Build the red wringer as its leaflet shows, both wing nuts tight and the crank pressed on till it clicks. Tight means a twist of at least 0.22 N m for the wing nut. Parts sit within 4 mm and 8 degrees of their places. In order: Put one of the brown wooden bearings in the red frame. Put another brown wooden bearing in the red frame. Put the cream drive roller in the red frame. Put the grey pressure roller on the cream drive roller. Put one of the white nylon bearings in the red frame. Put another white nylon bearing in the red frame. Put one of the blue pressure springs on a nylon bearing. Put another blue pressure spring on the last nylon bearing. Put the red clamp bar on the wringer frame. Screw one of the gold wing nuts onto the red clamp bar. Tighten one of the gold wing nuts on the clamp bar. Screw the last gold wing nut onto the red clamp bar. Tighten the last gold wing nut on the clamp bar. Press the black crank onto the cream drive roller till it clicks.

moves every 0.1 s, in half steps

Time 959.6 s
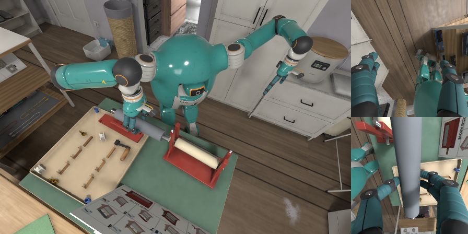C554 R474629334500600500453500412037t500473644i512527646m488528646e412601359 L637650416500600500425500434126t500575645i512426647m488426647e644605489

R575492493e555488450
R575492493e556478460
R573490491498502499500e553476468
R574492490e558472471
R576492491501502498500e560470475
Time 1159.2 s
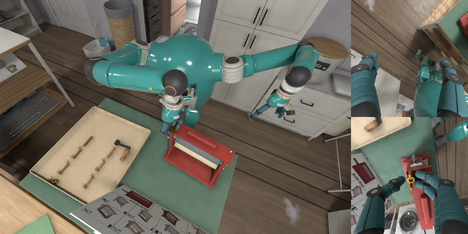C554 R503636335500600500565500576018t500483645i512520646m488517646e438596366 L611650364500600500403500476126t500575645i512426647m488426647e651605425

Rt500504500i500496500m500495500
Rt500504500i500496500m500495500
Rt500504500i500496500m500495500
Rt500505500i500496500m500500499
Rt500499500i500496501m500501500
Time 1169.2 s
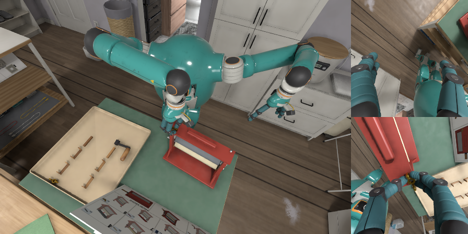C554 R505637335500600500427500432011t500487645i512510645m488519647e442577376 L611650364500600500403500476126t500575645i512426647m488426647e651605425

Rt500481500i500522500m500516499
Rt500476500i500526501m500516500
Rt500478500i500516501m500510500
R500500500i500507501m500503500
Rt500499500
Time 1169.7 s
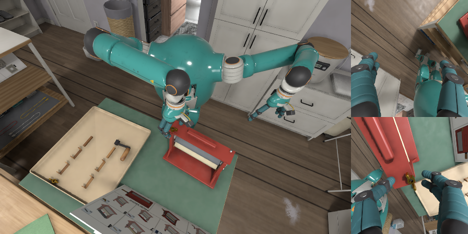C554 R504637335500600500427500432057t500460645i512534647m488533647e442577376 L611650364500600500403500476126t500575645i512426647m488426647e651605425

Rt500505500
Ri500499500
hold
hold
hold
R500484500
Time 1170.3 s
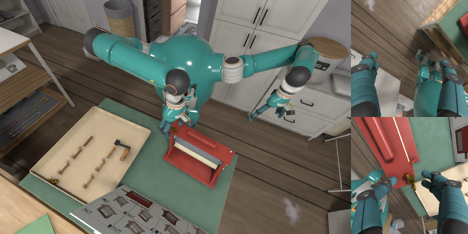C554 R504636335500600500427500432051t500465645i512533647m488533647e442577376 L611650364500600500403500476126t500575645i512426647m488426647e651605425

R500466500
R497452501500498500500
R492446502500494500500
R479456503500486500500
R467470502500478500500
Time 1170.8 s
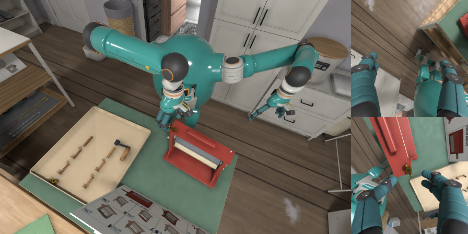C554 R501624335500600500432500426051t500465645i512533647m488533647e441574378 L611650364500600500403500476126t500575645i512426647m488426647e651605425

R457488503500472500500e467498514
R451498505500468500500
R448500506500466500500
R448502506500466500500
R448502506500466500500
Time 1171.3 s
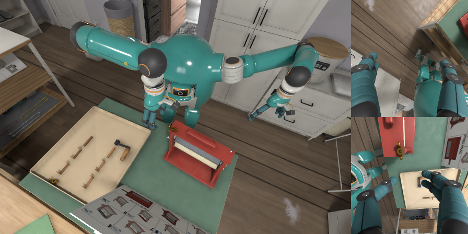C554 R487623336501600499458500409051t500465645i512533647m488533647e430576381 L611650364500600500403500476126t500575645i512426647m488426647e651605425

R448502506502466501500
R448502506502466501500
R449502504500466500500
R449502504500466500500e463510519
R449502504500466500500
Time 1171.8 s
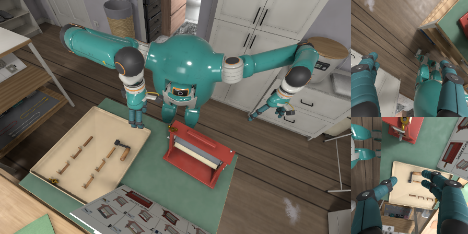C554 R473624338501600500490500401051t500465645i512533647m488533647e418580385 L611650364500600500403500476126t500575645i512426647m488426647e651606425

R449504504500466500500
R448510501501466503500
R450516495501464503500
R454518493500464500500
R452520492500466500500
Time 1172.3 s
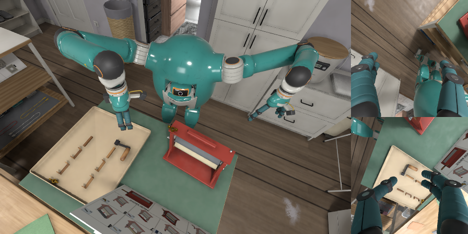C554 R460627337501600500523500403051t500465645i512533647m488533647e409585389 L611650364500600500403500476126t500575645i512426647m488426647e651606425

R452520492500468500500
R452522492500466500500e477516513
R452522492500466500500e478514514
R451524491500466500500
R451524491500466500500
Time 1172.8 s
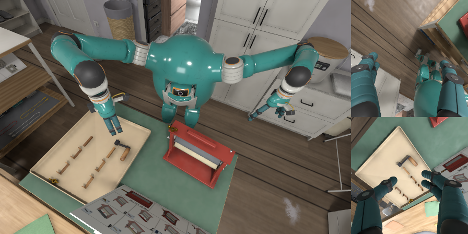C554 R446634335501600500553500415051t500465645i512533647m488533647e402590393 L611650364500600500403500476126t500575645i512426647m488426647e651606425

R451522491500466500500
R451522491499466502500
R452522492499464502500
R452522492500464500500
R452522492500466500500
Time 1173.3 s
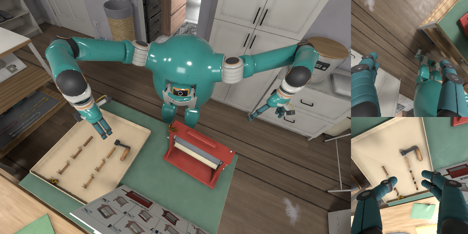C554 R433640332501600500578500437051t500465645i512533647m488533647e397596396 L611650364500600500403500476126t500575645i512426647m488426647e651606425

R452522492500466500500
R453522490500466500500e488512511
R452524489499466502500e491506511
R449524490499466502500e489512509
R451524491500466500500e490514508
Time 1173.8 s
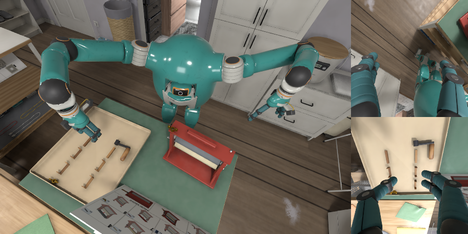C554 R420646330500600500594500466051t500465645i512533647m488533647e393600399 L611650364500600500403500476126t500575645i512426647m488426647e651605425

R455520492500468500500
R462518492500472500500
R470512494500478500500
R479510495499484502500
R489504498499492502500
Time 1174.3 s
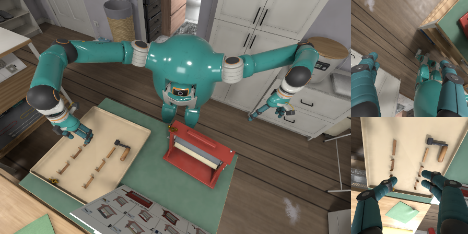C554 R411650328500600500599500487051t500465645i512533647m488533647e392602399 L611650364500600500403500476126t500575645i512426647m488426647e651605425

R496502499
hold
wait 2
R499500502 B500500501
R497500505 B500500503
R493500507500502500500 B500500504
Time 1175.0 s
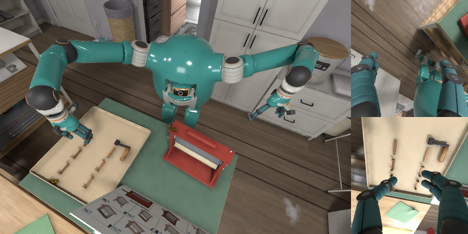C554 R411650328500600500599500487051t500465645i512533647m488533647e392602400 L611650365500600500403500476126t500575645i512426647m488426647e651605426

R491500511 B500500506
R487500513500504500500 B500500508
R484500516500504500500 B500500510
R481500518500504500500 B500500511
R479500520500506500500 B500500513
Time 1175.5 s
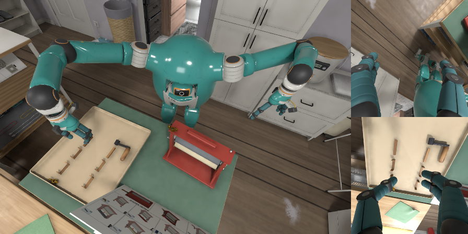C554 R411650328500600500599500486051t500465645i512533647m488533647e391603400 L614650368500600500404500472126t500575645i512426647m488426647e652605430

R477500523500506500500 B500500515
R475500527500506500500 B500500516
R472498527501508498500 B500500517
R471500529501508498500 B500500518
R468500529500508500500 B500500520
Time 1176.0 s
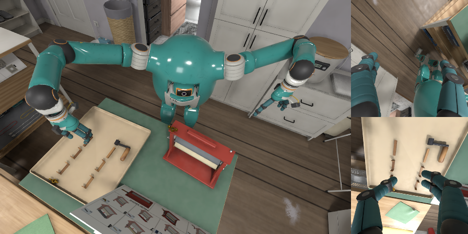C554 R411650328501600500599499486051t500465645i512533647m488533647e389603399 L619650374500600500406500466126t500575645i512426647m488426647e652605438

R466500533500508500500 B500500521
R465500534500508500500 B500500522
R464500536500508500500 B500500522
R464500536502510501500 B500500523
R463500538502510501500 B500500523
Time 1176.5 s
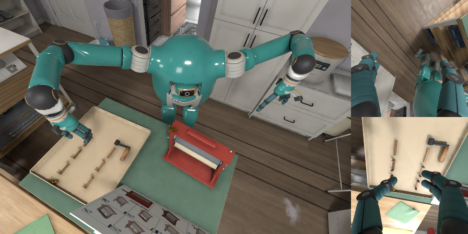C554 R411650328500600500599500486051t500465645i512533647m488533647e389603399 L624650383500600500409500458126t500575645i512426647m488426647e652605450

R463500538500510500500 B500500524
R463500538500510500500 B500500524
R463500538500510500500 B500500524
R463500538500510500500 B500500523
R463500538500508500500 B500500523
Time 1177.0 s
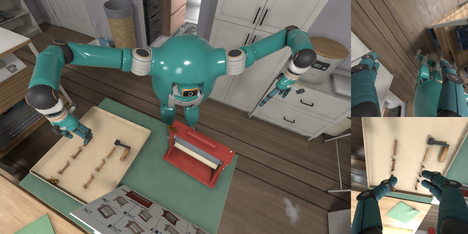C554 R410650328500600500599500486051t500465645i512533647m488533647e388603399 L630650393500600500413500450126t500575645i512426647m488426647e651605462

R464500536500508500500 B500500523
R465500534500510500500 B500500523
R465500534502510501500 B500500522
R466500533502508501500 B500500521
R469500532500508500500 B500500521
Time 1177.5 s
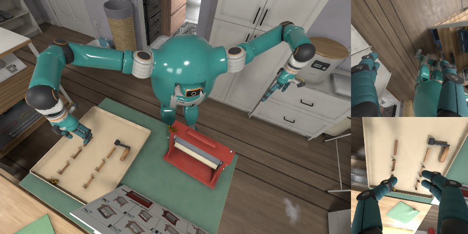C554 R410650328500600500599500486051t500465645i512533647m488533647e389603399 L633650402500600500418500443126t500575645i512426647m488426647e649605473

R470500530500508500500 B500500520
R471500529500508500500 B500500518
R472500527500506500500e492508530 B500500517
R476500525500506500500 B500500516
R478500522500506500500 B500500514
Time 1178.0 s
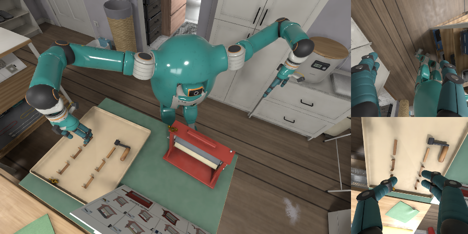C554 R411650328500600500599500486051t500465645i512533647m488533647e390604399 L636650410500600500422500437126t500575645i512426647m488426647e647605482

R479502520 B500500512
R482500517500504500500 B500500511
R486498514500504500500 B500500510
R488498511500504500500 B500500508
R492500509 B500500506
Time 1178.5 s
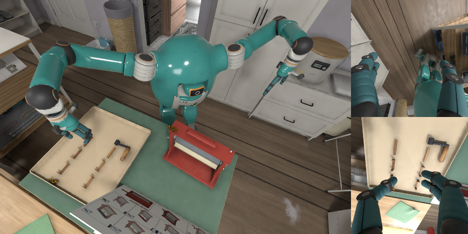C554 R411650328500600500599500486051t500465645i512533647m488533647e391605399 L637650415500600500424500435126t500575645i512426647m488426647e645605487

R494500506 B500500504
R498500503
R499500502
hold
hold
R491508492
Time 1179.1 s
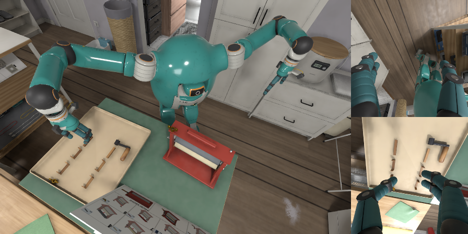C554 R410650328500600500599500487051t500465645i512533647m488533647e391605400 L637650415500600500425500434126t500575645i512426647m488426647e645605488

R480516479
R469526467
R462534460
R460538456500498500500
R459536458
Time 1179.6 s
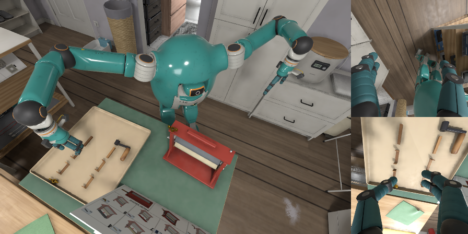C554 R401659318501600501599499487051t500465645i512533647m488533647e392604393 L637650415500600500425500434126t500575645i512426647m488426647e645605488

R459536458
R457536459
R459536458499498502500
R459536458
R459536458
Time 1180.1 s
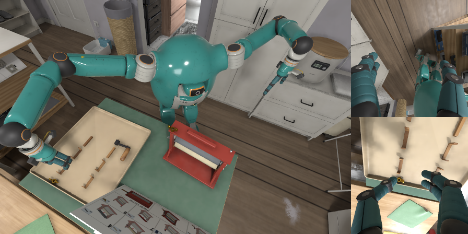C554 R389669307501600501599500488051t500465645i512533647m488533647e396605382 L637650415500600500425500434126t500575645i512426647m488426647e645605488

R459538460
R464538464
R469534467
R475526476
R484518484
